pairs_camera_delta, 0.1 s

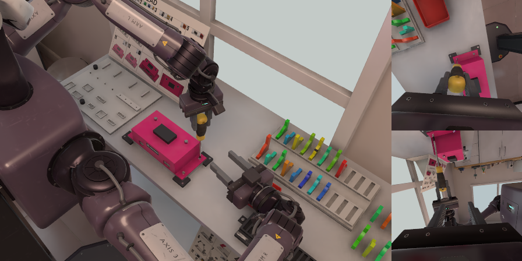R 70 79 970, -62 -57 54, -78 45 -43, 50. L 15 -20 1109, 0 63 78, -91 32 -25, 31. Base. Camera 1038, 0 -63 -77

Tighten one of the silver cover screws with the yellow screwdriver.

R: position x=+0 y=+0 z=+0 | L: position x=+1 y=+2 z=+0 rotation rx=-0.4 ry=+16.5 rz=+20.7 grip=-31 | base forward=+0 left=+0 turn_left=+0.0
